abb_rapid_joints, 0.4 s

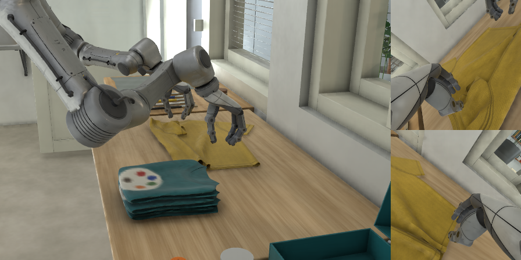R joints 27 29 -45 102 15 -80 54, 622 -156 80, -10 0 -99, 99 0 -10, 29, tips 15 29 134, 25 73 135, 7 73 135, -11 74 132. L joints 21 39 -50 109 17 -61 43, 577 172 52, 0 1 -100, -94 34 0, 26, tips 15 -30 134, 25 -72 136, 6 -72 135, -11 -72 131. Torso joints 826. Base. Camera 210 -1319 532, 26 91 -33, 96 -27 1
T_ROB_R: MoveAbsJ [27.5,28.9,-44.7,102.3,14.8,-80.1,54.2], vmax, fine, tool0;
T_ROB_R: g_MoveTo 28.5;
T_ROB_R: Set_thumb [15.0,28.6,134.1];
T_ROB_R: Set_index [24.9,73.2,135.1];
T_ROB_R: Set_middle [6.5,73.4,134.9];
T_ROB_R: Set_ring [-11.2,74.0,131.5];
T_ROB_L: MoveAbsJ [21.1,39.2,-49.9,109.2,16.5,-61.4,42.5], vmax, fine, tool0;
T_ROB_L: g_MoveTo 26.2;
T_ROB_L: Set_thumb [15.1,-29.5,134.0];
T_ROB_L: Set_index [24.5,-72.1,135.5];
T_ROB_L: Set_middle [6.3,-71.8,135.1];
T_ROB_L: Set_ring [-11.4,-72.4,131.2];
Set_torso [826.3];
Set_base [0.0,0.0,0.0];

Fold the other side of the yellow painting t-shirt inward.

T_ROB_R: MoveAbsJ [28.0,28.6,-44.5,101.2,15.1,-79.5,53.9], vmax, fine, tool0;
T_ROB_R: g_MoveTo 28.8;
T_ROB_R: Set_thumb [15.2,28.3,134.2];
T_ROB_R: Set_index [24.9,73.5,135.1];
T_ROB_R: Set_middle [6.4,73.7,135.0];
T_ROB_L: MoveAbsJ [21.3,39.1,-50.1,108.9,16.7,-61.2,42.3], vmax, fine, tool0;
T_ROB_L: g_MoveTo 26.0;
T_ROB_L: Set_thumb [14.9,-29.2,134.1];
T_ROB_L: Set_index [24.5,-71.8,135.6];
T_ROB_L: Set_middle [6.3,-72.3,135.2];
T_ROB_L: Set_ring [-11.4,-72.7,131.2];
